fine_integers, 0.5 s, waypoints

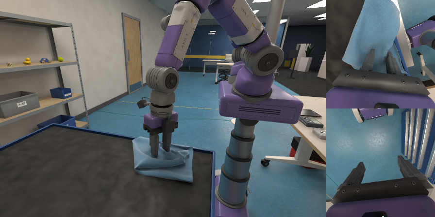R 428 34 1170, 0 0 -100, 0 100 0, 94. L 328 478 976, 2 2 -100, -60 -80 -3, 35. Camera 192 892 1277, 28 -90 -35, -95 -30 0
42789,3406,116968,-11,31414,2,9400,32816,47838,97567,-29526,9830,-165,3451

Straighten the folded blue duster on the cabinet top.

42811,3419,116966,-10,31415,0,9400,32633,47806,98484,-29426,9824,-221,3479
